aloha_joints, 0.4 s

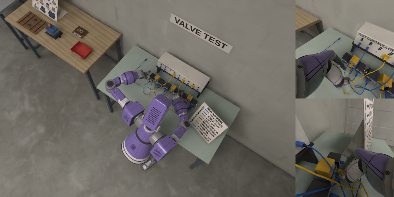R joints 81 -4 -79 61 26 -99 151, 581 42 108, 40 20 -89, 18 -97 -14, 1, tips 18 35 124, 21 58 125, 7 45 63, -10 44 55. L joints 92 98 -79 116 76 -61 103, 421 423 244, 30 -54 -79, -38 -82 42, 15, tips 15 -26 124, 15 -68 126, 6 -44 74, -10 -40 66. Torso joints 494. Base. Camera -331 -359 2198, 28 30 -91, 77 -64 2
[1.612, 1.708, -1.374, 2.020, 1.335, -1.060, 1.799, 0.15, 0.015, -0.026, 0.124, 0.015, -0.068, 0.126, 0.006, -0.044, 0.074, -0.010, -0.040, 0.066, 1.418, -0.071, -1.386, 1.072, 0.449, -1.735, 2.641, 0.01, 0.018, 0.035, 0.124, 0.021, 0.058, 0.125, 0.007, 0.045, 0.063, -0.010, 0.044, 0.055, 0.494, 0.000, 0.000, 0.000]

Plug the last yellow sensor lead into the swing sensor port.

[1.611, 1.707, -1.375, 2.019, 1.334, -1.059, 1.799, 0.15, 0.015, -0.026, 0.125, 0.014, -0.067, 0.125, 0.006, -0.044, 0.073, -0.010, -0.040, 0.066, 1.430, -0.086, -1.375, 1.029, 0.494, -1.732, 2.652, 0.00, 0.022, 0.055, 0.116, 0.020, 0.038, 0.116, 0.007, 0.044, 0.063, -0.010, 0.044, 0.055, 0.494, 0.000, 0.000, 0.000]
